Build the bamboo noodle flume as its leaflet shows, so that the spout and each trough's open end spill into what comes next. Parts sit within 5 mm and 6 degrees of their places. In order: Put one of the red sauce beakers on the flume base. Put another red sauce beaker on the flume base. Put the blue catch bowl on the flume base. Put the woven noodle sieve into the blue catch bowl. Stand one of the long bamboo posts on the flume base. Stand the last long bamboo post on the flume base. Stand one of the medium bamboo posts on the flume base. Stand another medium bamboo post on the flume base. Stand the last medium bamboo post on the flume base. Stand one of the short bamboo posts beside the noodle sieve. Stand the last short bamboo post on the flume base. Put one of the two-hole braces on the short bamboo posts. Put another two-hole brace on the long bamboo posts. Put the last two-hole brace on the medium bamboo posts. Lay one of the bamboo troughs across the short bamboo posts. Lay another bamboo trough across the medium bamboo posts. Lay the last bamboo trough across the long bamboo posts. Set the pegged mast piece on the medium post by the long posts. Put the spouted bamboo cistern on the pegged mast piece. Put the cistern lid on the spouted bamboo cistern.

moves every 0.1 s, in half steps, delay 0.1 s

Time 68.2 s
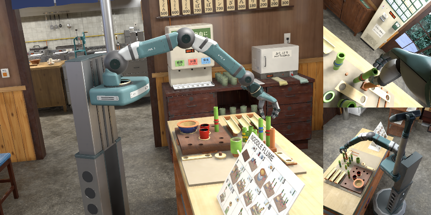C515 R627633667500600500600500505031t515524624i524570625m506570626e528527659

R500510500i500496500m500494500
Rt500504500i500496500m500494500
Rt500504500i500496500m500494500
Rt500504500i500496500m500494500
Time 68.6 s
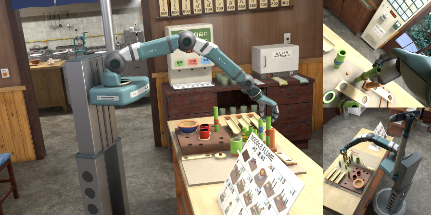C515 R627637667500600500600500505020t515529624i524565625m506563626e529530659

Rt500499500i500495500m500500499
Rt500503499i500499500m500498499
Rt500507498i499499499m500496498
R500498500t501511497i499499499m500495498
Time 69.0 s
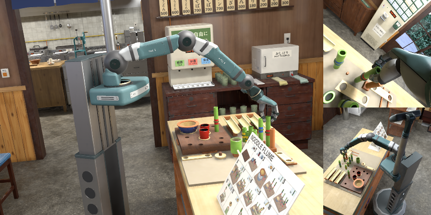C515 R627637667500600500600500505018t515528625i524561626m506561626e529530659

R500482500t501509498i499498499
R497464500i500497499
R489442504t500508498
R477426510500498500500
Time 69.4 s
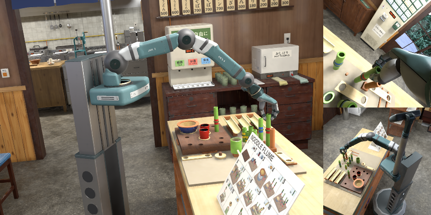C515 R627633668500600500600500505017t516530624i524563625m506561626e528527659

R456424521499496502500
R436434534499494502500t500509498i499496499m500495498
R420450541500492500500t500510497m500494498
R412466545499492502500t500511497
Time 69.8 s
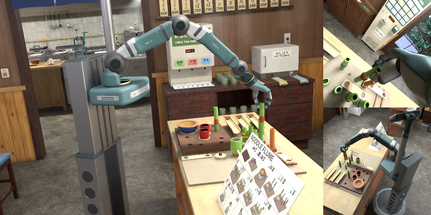C515 R618618672501600500600499508016t516530624i524562625m506561625e521509661

R408478547500490503500
R408486547500490503500i499495499
R406494549500488503500
R404502549499488502500
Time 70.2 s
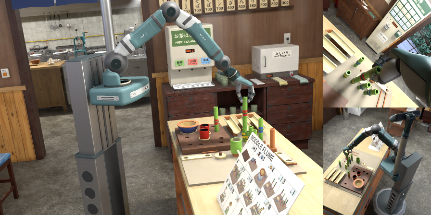C515 R598612681501600500599499515016t516531624i524562625m507561626e511494665

R405514550500488500500
R412528548502488501500
R431546537500490503500
R451556528500492503500t500509498i499496499
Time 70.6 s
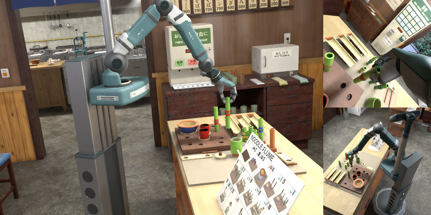C515 R578615691501600500597499524016t516531624i524562625m507561626e505488669

R472548516t500507498i499497499m500495498
R488532509
R495522504500498500500
R499514502
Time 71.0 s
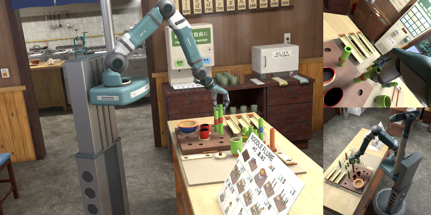C515 R571625694500600500596500527016t515530624i524562625m507561626e508492673

R499508502
hold
hold
hold
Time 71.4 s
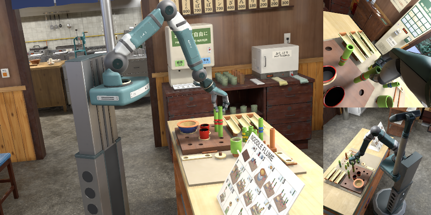C515 R571627695500600500596500528016t515530624i524562625m507561626e509494673

R504504498
R507508498
R504512498
R501514498
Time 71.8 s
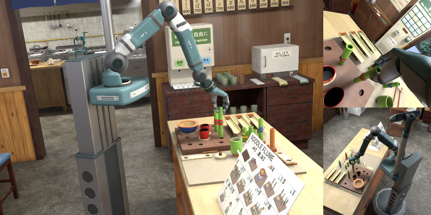C515 R572628695500600500596500528016t515530624i524562625m507561626e510495673

R498518499
R498524499501500498500
R496528499501498496500
R494526501
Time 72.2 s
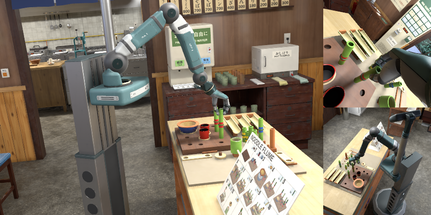C515 R572632694501600500596500528016t515530624i524562625m507561626e512498674

R494516501500498497500
hold
hold
hold
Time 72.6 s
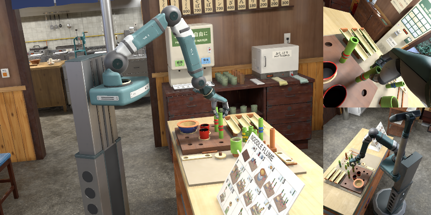C515 R571635694503600499596497529016t516530624i524562625m507561626e514501674

Rt500506499i500498499m500497499
R500498500t500502500i500499500m500499500
Rt500499500i500501500m500501500
Rt500497500i500503500m500503500
Rt500495500i500505500m500505500
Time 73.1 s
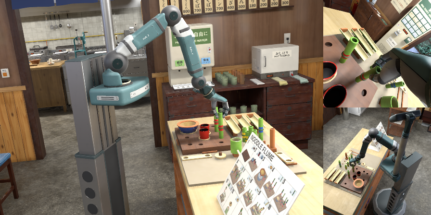C515 R571635694503600499596497529018t515529625i524563625m507561626e514500674

Rt500492500i500508500m500511499
Rt500496500i500506500m500508499
Ri500503500
R500490500
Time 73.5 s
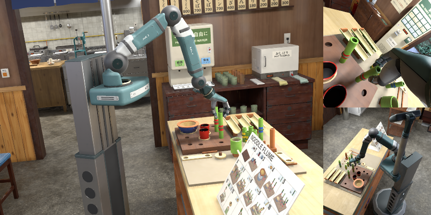C515 R571635694503600499596497529033t515522625i524570625m507570625e514500674

R500472500m500499500
R501456498
R506450499
R520454500500502500500
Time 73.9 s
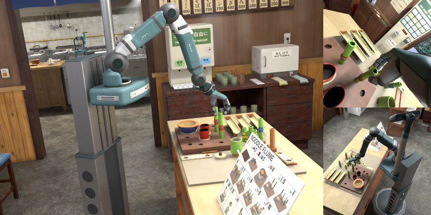C515 R571630694503600500596497529033t515523624i524571625m507571625e511496674

R540466501
R564480499500504503500
R584496500500506503500
R597506499502506501500t500501500
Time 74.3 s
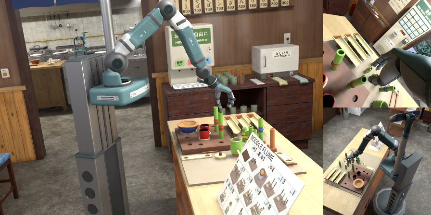C515 R579622695502600500596498527033t515523625i524571625m507570625e509494672

R600514499500506500500
R598518498500504500500
R598522498500504500500
R595528498500504500500
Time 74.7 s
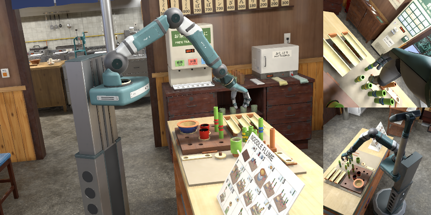C515 R600625695500600500597500523032t515524624i524571625m507570625e517505672

R592536498500504500500
R580542499501504498500
R560546498
R537540498
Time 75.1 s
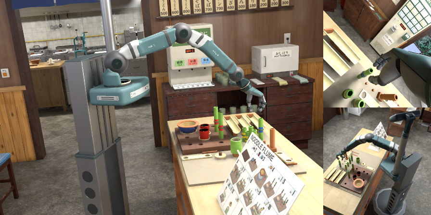C515 R620632695499600500598501520032t515524624i524571625m507570625e526524672

R516526499
R504514501
hold
hold
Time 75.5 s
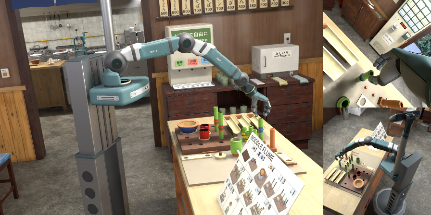C515 R625638695500600500598500520032t515524624i524571625m507570625e528533672

R500500497
hold
hold
R500518500
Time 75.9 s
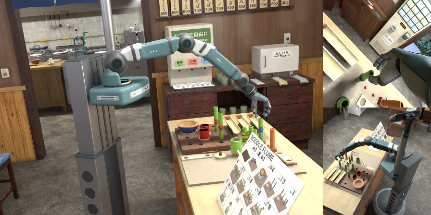C515 R625639695500600500598500520032t515524624i524571625m507570625e528533672

R500536500
R500544500
R500538500t500505500i500495500m500496500
R498524499
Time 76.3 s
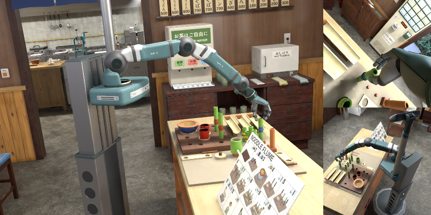C515 R625645695500600500598500520032t515524624i524571625m507570625e529539672

R500510500t500505500i500495500m500496500
Rt500505500i500495500m500496500
Ri500495500m500496500
Rt499504500i500495500m500496500
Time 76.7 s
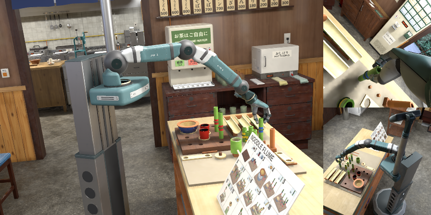C515 R625648695500600500598500520021t516529625i524565625m507566625e529542672

Rt499499500m500501500
Rt500505498i499499499m500499499
Rt501509497i499498499m499497499
R498498499t501508498m500497499
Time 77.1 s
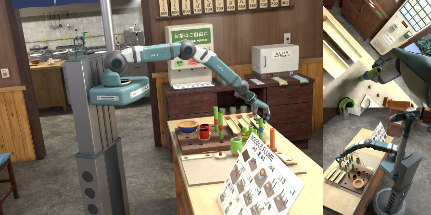C515 R625648695500600500598500520019t515529625i524561626m507565625e529541672

R498482499t501505499
R500464500t501506499m500497499
R492444507i500496499
R479432517500498500500t501507498
